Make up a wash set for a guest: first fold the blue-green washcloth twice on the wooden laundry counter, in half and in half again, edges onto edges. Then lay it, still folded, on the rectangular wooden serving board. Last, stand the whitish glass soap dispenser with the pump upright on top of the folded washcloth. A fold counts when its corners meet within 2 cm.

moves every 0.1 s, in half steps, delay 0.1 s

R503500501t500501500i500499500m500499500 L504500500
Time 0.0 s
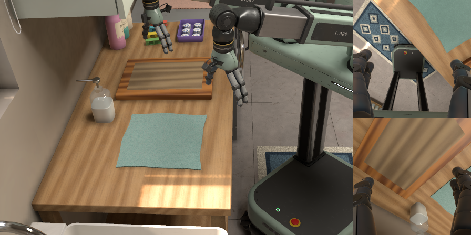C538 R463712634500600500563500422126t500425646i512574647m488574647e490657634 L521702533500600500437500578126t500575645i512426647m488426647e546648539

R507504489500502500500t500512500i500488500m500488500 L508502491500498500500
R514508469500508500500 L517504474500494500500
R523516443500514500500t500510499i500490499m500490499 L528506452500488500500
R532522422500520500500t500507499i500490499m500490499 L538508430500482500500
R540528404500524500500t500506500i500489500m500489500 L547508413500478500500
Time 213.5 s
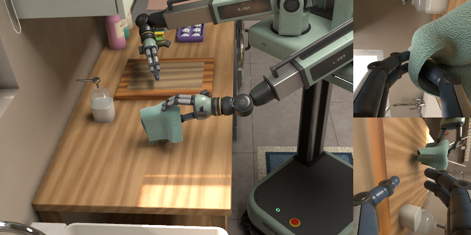C538 R461734614517541411500409458040t500471645i512528647m488528647e476702663 L475724543401508513508600499004t500513646i512492648m488492648e560710542

L509524541
L510522538501500497500
L508518534
L507514528
L506510522499500498500
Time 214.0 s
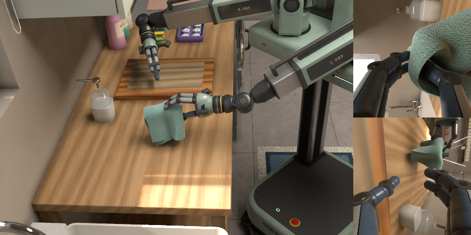C538 R461734614517541411500409458040t500471645i512528647m488528647e476702663 L477728551401509513509600499004t500513647i512492648m488492648e561713548

L505508513
hold
hold
hold
hold
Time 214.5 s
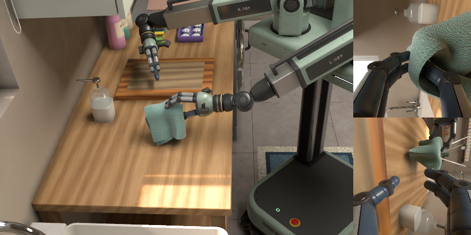C538 R461734614517541411500409458040t500471645i512528647m488528647e476702663 L477729553401510513510599499004t500513647i512492648m488492648e561713550

L503488501493502499500
L504476502484504500500
L503460505473504497500
L504450507466504496500
L505446509461506497500
L504448511457508497500
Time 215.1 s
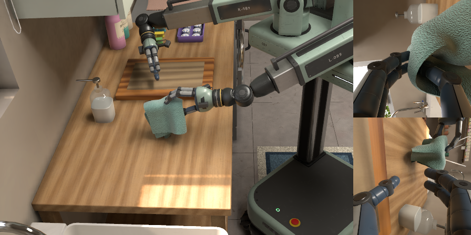C538 R461734614517541411500409458040t500471645i512528647m488528647e476702663 L477722554402515514512597480004t500513647i512492648m488492648e562705550

L503456514455508498500
L504464516453508499500
L505472518454510501500
L505476518454510501500
L505480520454510501500
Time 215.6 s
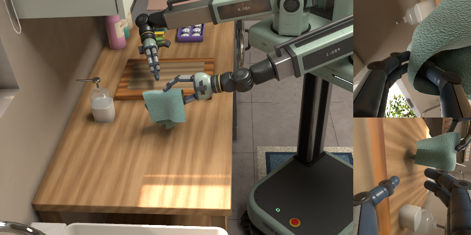C538 R461734614517541411500409458040t500471645i512528647m488528647e476702663 L477714557403520514511587452004t500513647i512492648m488492648e562696553

L505482520455510502500
L506486522455512502500
L506490522455512502500
L506490522453512502500
L506492522454510503500
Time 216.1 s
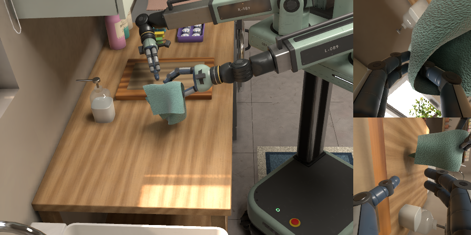C538 R461734614517541411500409458040t500471645i512528647m488528647e476702663 L478711561404524515505566425004t500513647i512492648m488492648e563692557

L506492522455510502500
L506492522455512502500
L506492522455512502500
L506492522455512502500
L505494520460510502500
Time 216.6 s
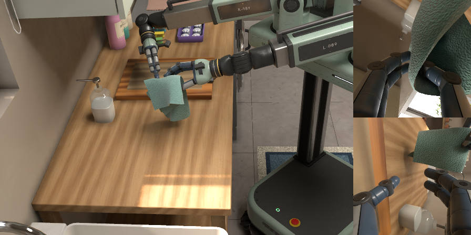C538 R461734614517541411500409458040t500471645i512528647m488528647e476702663 L478709566405527514497538408004t500513647i512492648m488492648e563689561

L504496516464508502500
L505496513473506501500
L505498509480506502500
hold
hold
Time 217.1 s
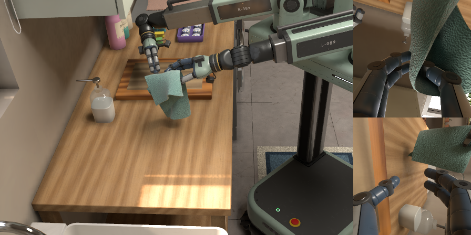C538 R461734614517541411500409458040t500471645i512528647m488528647e476702663 L479708570405529513492517402004t500513647i512492648m488492648e563687563

hold
hold
hold
hold
hold
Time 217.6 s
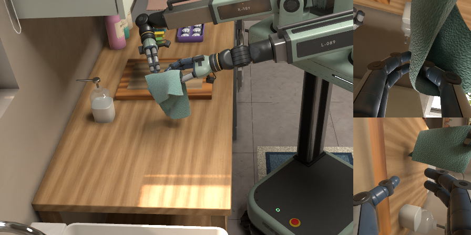C538 R461734614517541411500409458040t500471645i512528647m488528647e476702663 L479708570405529513491517402004t500513647i512492648m488492648e563687563

hold
hold
hold
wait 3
R504498495500500496500t500498500i500502499m500502500 L505502497502502496500
R507498492501502490500t500497500i500503499m500503500 L508502493508504493500
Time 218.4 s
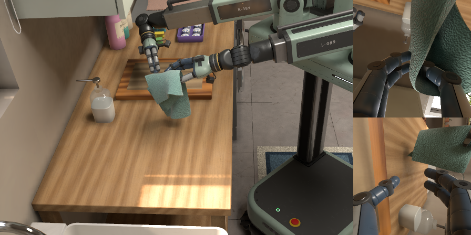C538 R461734614518541411499409458041t500470645i512528647m488528647e476702663 L479708570405529513491517402004t500513647i512492648m488492648e563687563

R510498485502502483500i500503500 L512502489516506491500
R513498479503504477500t500499500 L515502487521510488500
R516498472504506470500 L518500483528512484500
R516496468504506463500 L519500480533514481500
R519496464505506460500 L519500477536516479500
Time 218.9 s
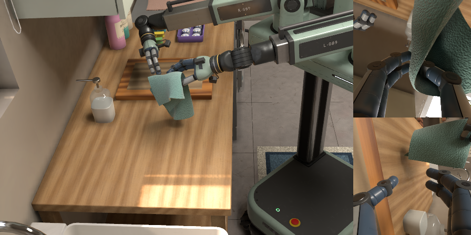C538 R464733610522539411482412457046t500468645i512531647m488531647e476703659 L481708567410535525487533407004t500513646i512492648m488492648e563684556

R519496464504506459500 L522500478538518478500
R519496464505506460500 L522502478538518478500
R519496464505506460500 L522500478538518478500
R519496464507506459500 L520500479538516478500
R519496464506508458500 L521500476538516478500
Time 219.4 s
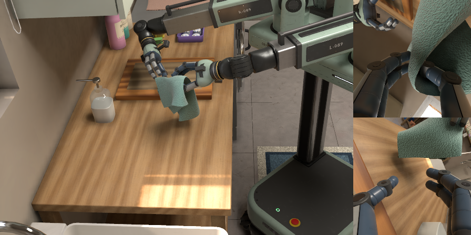C538 R467732602529535411455423455046t500468645i512531647m488531647e475704653 L485709563420539546484560421004t500512646i512492648m488492648e560683542

R519496464506508458500 L521502476538516478500
R520496463504508459500 L521502476538518478500
R521496465504506459500 L520502479538518478500
R521496465504506459500 L520502479538518478500
R519496464505506460500 L520502479538516478500
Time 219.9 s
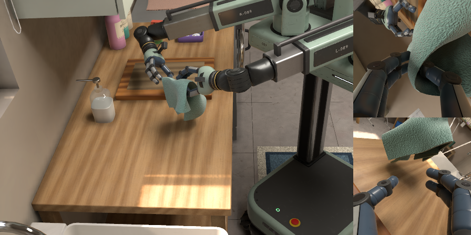C538 R471731595534529411432442455046t500468645i512531647m488531647e476707647 L489709559433536565487581443003t500512646i512492648m488492648e555685529

R519498464505506460500 L522502478538516478500
R519496464505506460500 L521502476538516478500
R520496463504506459500 L519504477538518478500
R519496464506508458500 L520504479538518478500
R520498466506508458500 L520504479538518478500
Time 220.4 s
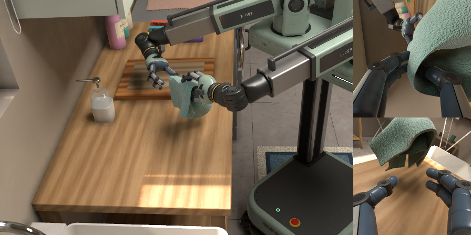C538 R474730587538521410416467457046t500468645i512531647m488531647e477710641 L493709555447525581496595468003t500512646i512491648m488491648e550690517

R520498466505508460500 L520504479536516479500
R520498466503506461500 L519504480536516479500
R517496470504506466500 L518504483531514482500
R516498475504504470500 L515504487528512484500
R512498481503504477500 L513502490521510488500
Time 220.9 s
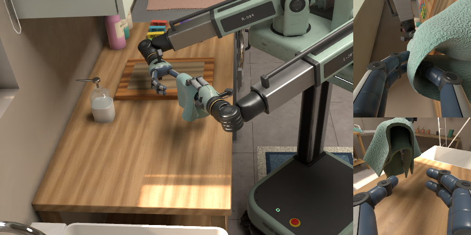C538 R478729580538514409408493461046t500468645i512531647m488531647e480712636 L497709552459511590508599492003t500512646i512491648m488491648e545698509

R509500488503502485500 L509502492515506494500
R507500492 L507502496510504497500
L505500497
R503500498
L503500498500500500500
